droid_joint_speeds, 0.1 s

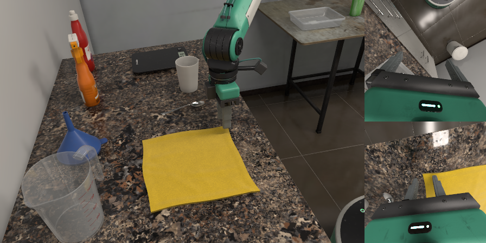R joints 15 106 -39 105 102 -62 48, 402 -623 33, 3 4 -100, 70 72 5, 36. L joints 95 -1 -69 76 90 -111 78, 565 -109 271, 0 0 -100, 0 100 0, 110. Torso joints 655. Camera 977 -306 532, -62 -50 -61, -57 81 -8

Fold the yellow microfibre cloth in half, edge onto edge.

[-0.04, -0.06, -0.04, 0.00, -0.08, 0.07, 0.04, 0.67, 0.00, 0.01, 0.00, 0.01, 0.00, 0.00, 0.00, 0.00, 0.001]
